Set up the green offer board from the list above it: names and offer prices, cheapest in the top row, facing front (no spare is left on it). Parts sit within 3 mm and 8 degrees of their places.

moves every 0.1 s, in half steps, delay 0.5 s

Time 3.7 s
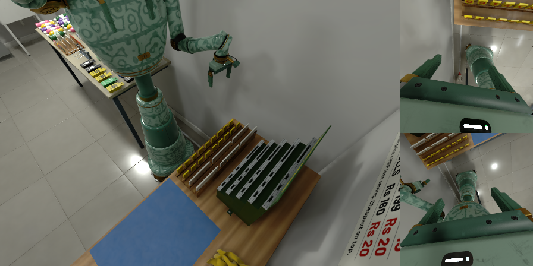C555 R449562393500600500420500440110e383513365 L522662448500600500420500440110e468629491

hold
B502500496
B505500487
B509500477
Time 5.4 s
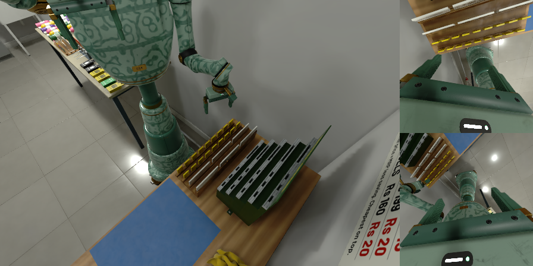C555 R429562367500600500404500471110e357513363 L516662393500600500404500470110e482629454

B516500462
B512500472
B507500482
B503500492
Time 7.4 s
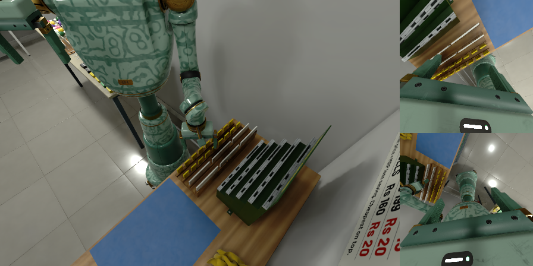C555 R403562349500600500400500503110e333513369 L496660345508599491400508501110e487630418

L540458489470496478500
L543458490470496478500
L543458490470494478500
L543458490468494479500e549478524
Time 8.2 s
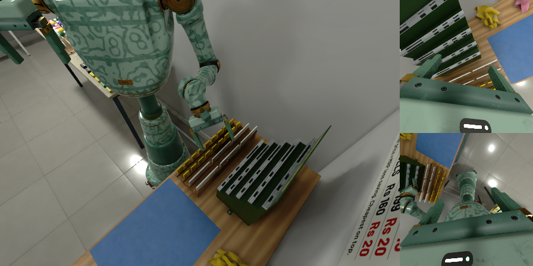C555 R403562349500600500400500503110e333513369 L513644339541577451409537482110e508626432

L535460492470496478500
L531464493470494478500
L527466494470494476500
L521470495470494476500e511494502
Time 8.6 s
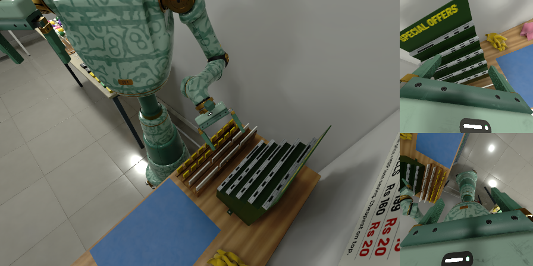C555 R403562349500600500400500503110e333513369 L523635336556556438418547468110e518621436

L516474496472494478500
L512480499477496483500
L506488501483498488500
L504494499490498492500
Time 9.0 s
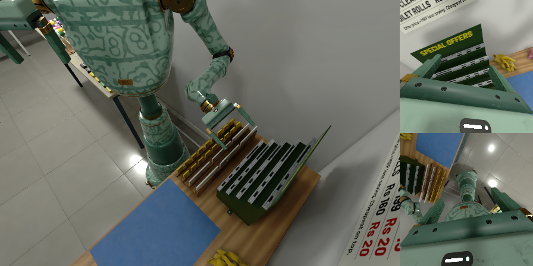C555 R403562349500600500400500503110e333513369 L531626334565531431427551454110e522618439

hold
hold
L500498502
hold
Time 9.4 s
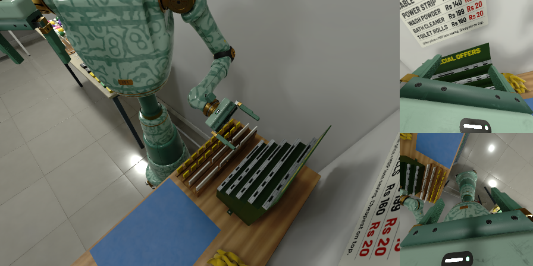C555 R403562349500600500400500503110e333513369 L534621333571505430438551440110e523617439

hold
hold
L493516514502498508460
L484536528506496515460
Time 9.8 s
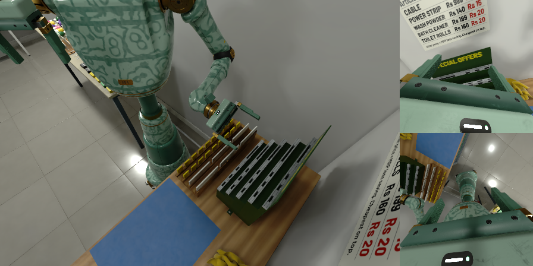C555 R403562349500600500400500503110e333513369 L535620333572500430440550438110e523618438

L477554542507494521460
L471568554508494527463e467508543
L467576561509492529500e465504545
L465582562511492530500
L465584562511492530500
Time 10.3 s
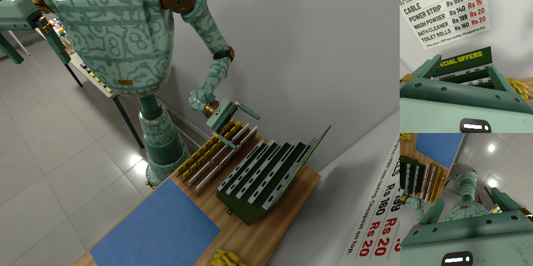C555 R403562349500600500400500503110e333513369 L535622334572502431439549438110e522618439

L464584564509492531500
L464582566509492531500e471492544
L462582566511492530500e477490540
L462580564511492530500e476490536
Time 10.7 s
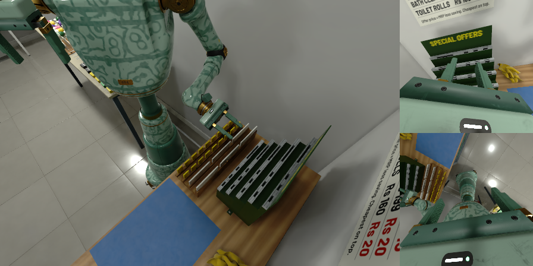C555 R403562349500600500400500503110e333513369 L528636346573520435434541437043e515620448

L461580562511492530500e477490532
L461580562509492531500e483488531
L464580564509492531500e488486527
L464582564511494530500e491488525
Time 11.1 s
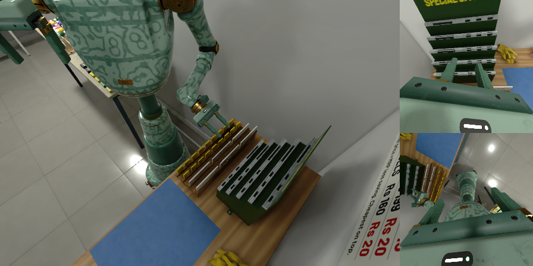C555 R403562349500600500400500503110e333513369 L520655360570541442429529436043e507619459

L464580564511494530500e494490520
L465572560511492530500e499490515
L467560551511492528500e502492510
L476544536507494523500
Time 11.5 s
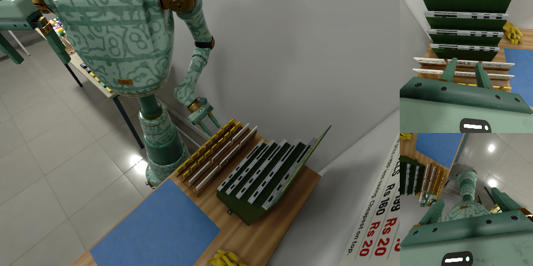C555 R403562349500600500400500503110e333513369 L512673374561561449428518433043e502617466

L487524522506496517500
L494512510504498509500
L497506505501500504500
hold
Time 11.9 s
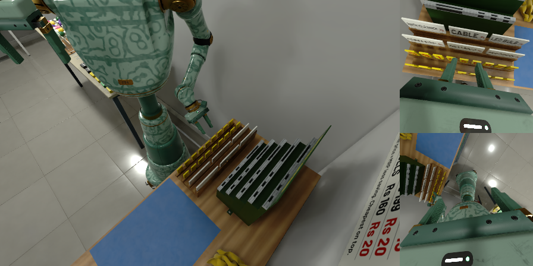C555 R403562349500600500400500503110e333513369 L504690388548577458429506430043e500614471

hold
hold
hold
hold
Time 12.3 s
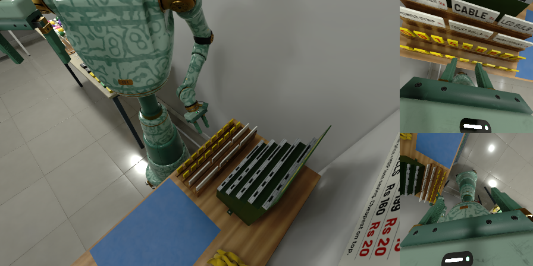C555 R403562349500600500400500503110e333513369 L500697393539584463431500428043e501614472

L491504486503500503500
L481508470508500506500
L470514451511500510500
L465520436513500513500e483540436
L457526430514500515500e478542423
L455532430514500515500e473540420
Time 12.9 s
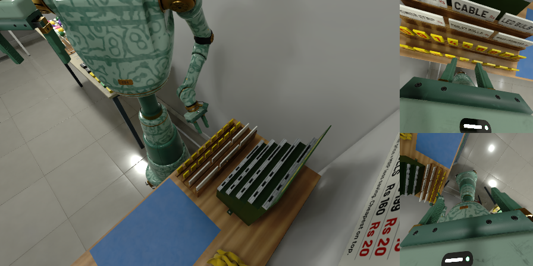C555 R403562349500600500400500503110e333513369 L500698393538585463431500428043e501613472

L464546443514500515500
L474558461514500515500
L485560481511500514500
L492558494508500508500
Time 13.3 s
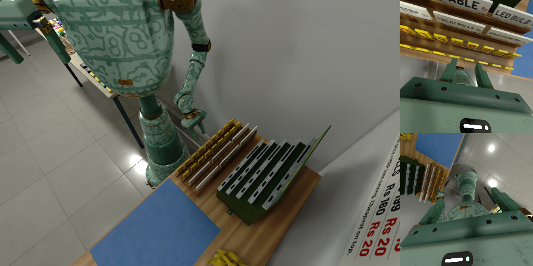C555 R403562349500600500400500503110e333513369 L494701383532590469431500428043e498620462

L498550500
L499538502500502502500
L500528502
L500520500
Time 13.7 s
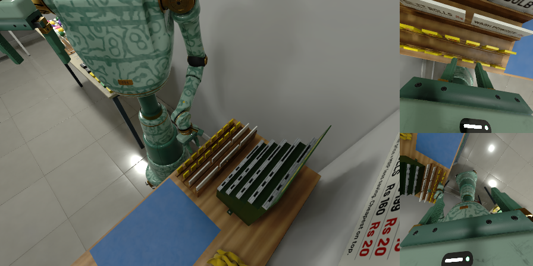C555 R403562349500600500400500503110e333513369 L486711371522595479431500428043e493628445

L500514502
L500508502
hold
hold
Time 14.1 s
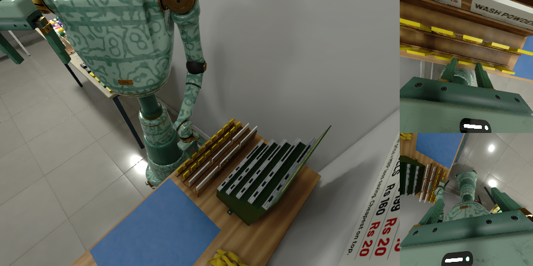C555 R403562349500600500400500503110e333513369 L485723370518597483430500428043e492629437

hold
hold
hold
L500500502500500500460
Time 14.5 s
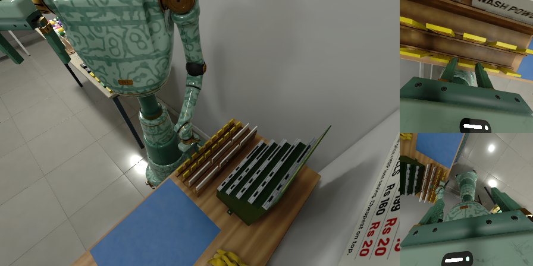C555 R403562349500600500400500503110e333513369 L485726370518597483430500428043e492629435

L500500502500500500460
L500500500500500500465
hold
L500488500
L498470500
L503448497e514494524
L515426492
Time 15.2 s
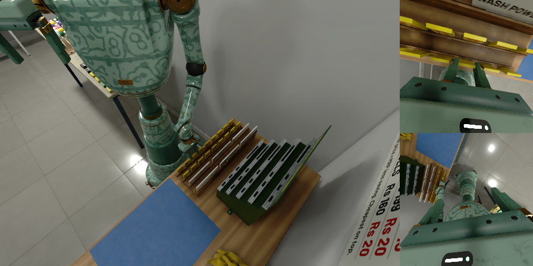C555 R403562349500600500400500503110e333513369 L485727370518597483430500428035e492629435

L529412485
L546412477
L563418469
L573430462e538494485
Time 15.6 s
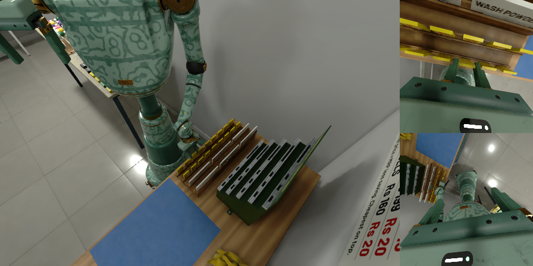C555 R403562349500600500400500503110e333513369 L485722370517597483430500428035e492629437

L585444458e545494473
L590454454e547494464
L593460450e547492456
L593468448e546488452
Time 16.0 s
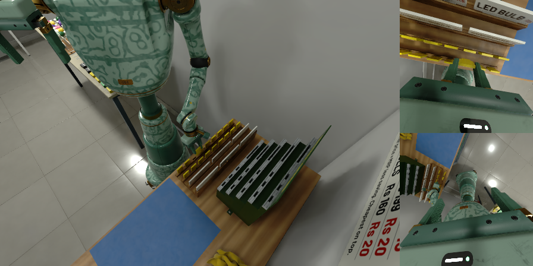C555 R403562349500600500400500503110e333513369 L493703366517597482430499428035e496627443

L593480450
L593490450
L580504457
L561518469
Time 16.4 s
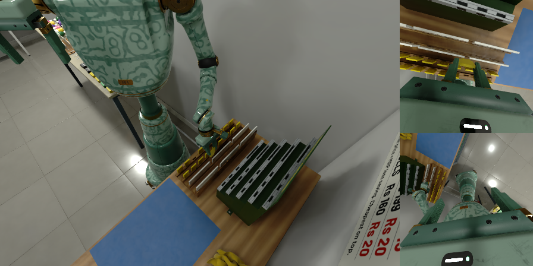C555 R403562349500600500400500503110e333513369 L512691356517597483430500428035e506626438

L535524484
L511522493
L500516500
L499512502
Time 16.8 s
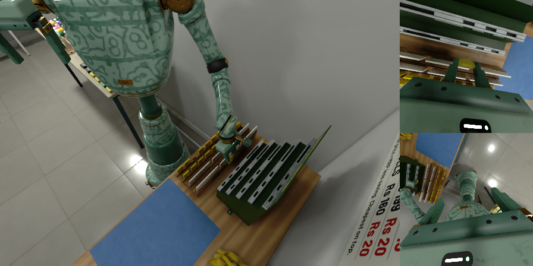C555 R403562349500600500400500503110e333513369 L532688345517597483430500428035e516623427

hold
hold
L500500500
hold
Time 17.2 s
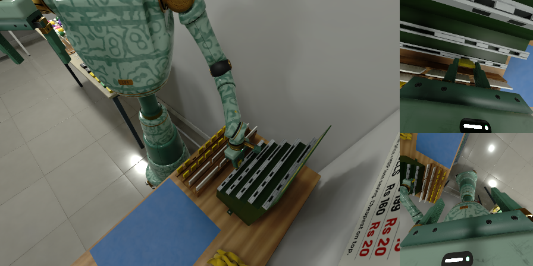C555 R403562349500600500400500503110e333513369 L539693341517597483430500428035e518621420

hold
hold
L500502502
L502504501
L502506500
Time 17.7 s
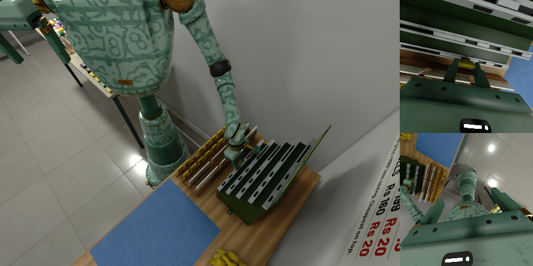C555 R403562349500600500400500503110e333513369 L539694341517597483430500428035e518621420

L502508500
L500510502
L499510502
L499512502
L500512502
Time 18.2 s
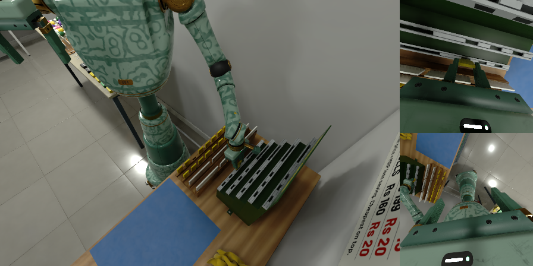C555 R403562349500600500400500503110e333513369 L539695341517597483430500428035e518621420

L500510502
L500508502
hold
hold
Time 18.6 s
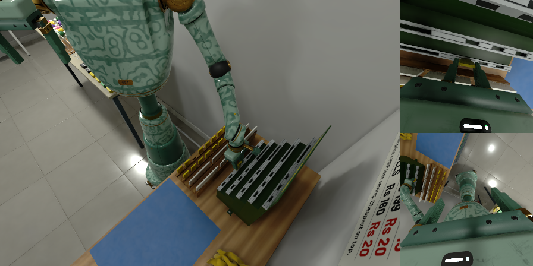C555 R403562349500600500400500503110e333513369 L539697341518597483430500428035e518621419

hold
L500500500502498501514
L500500500502498500508
L500498500500500500500
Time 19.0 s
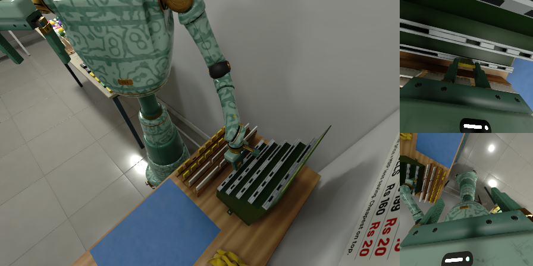C555 R403562349500600500400500503110e333513369 L539699341518597483430500428035e517621418

hold
hold
L499496502
L496482507
L487466515
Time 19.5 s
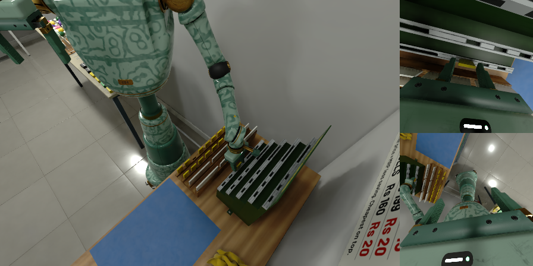C555 R403562349500600500400500503110e333513369 L539699341518597484431500428043e517621418

L473464535
L458472557
L448492576
L446514586
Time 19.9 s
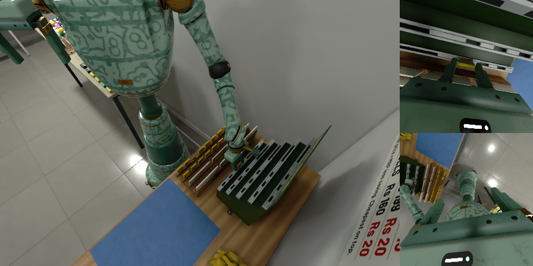C555 R403562349500600500400500503110e333513369 L539699342517597483431500428043e517621418

L445534589
L446546584e477494569
L451558579e478494556
L456568574
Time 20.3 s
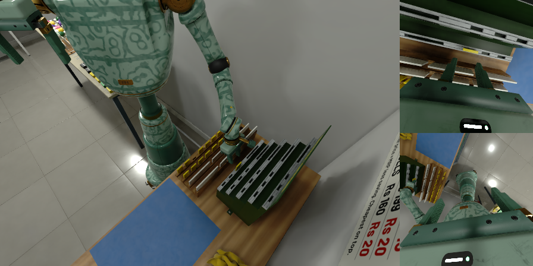C555 R403562349500600500400500503110e333513369 L533692349517597483431500428043e517622429

L466570557
L478568536
L489554515
L497540503
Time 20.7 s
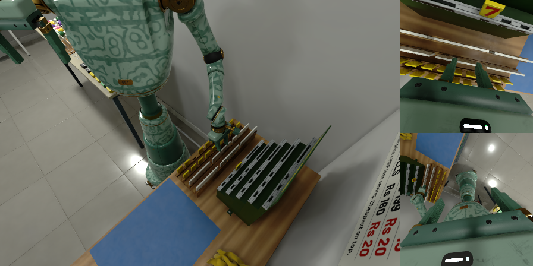C555 R403562349500600500400500503110e333513369 L521698368517597483431500428043e512622446

L500528500
L500520500
L499512502
L498506500
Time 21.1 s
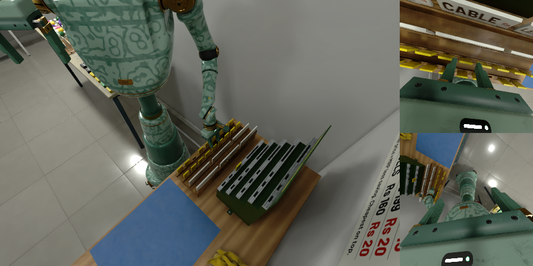C555 R403562349500600500400500503110e333513369 L514713380517597483431500428043e506622451

hold
hold
hold
hold
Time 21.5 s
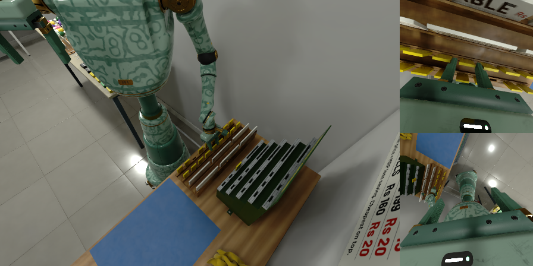C555 R403562349500600500400500503110e333513369 L513721381517597483431500428043e505624448

hold
L500500500500500500460
L500500500500500500460
L500498500500500500463
L500500500
L498490500
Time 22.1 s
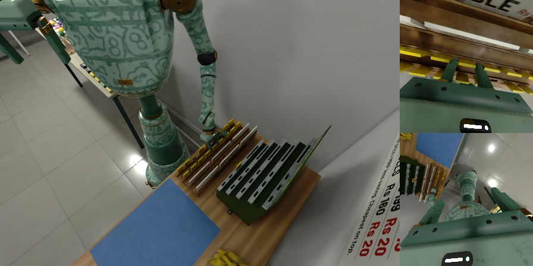C555 R403562349500600500400500503110e333513369 L513721381517597483431500428043e505624448

L498470499
L499446494
L501424487e516486525
L510412473
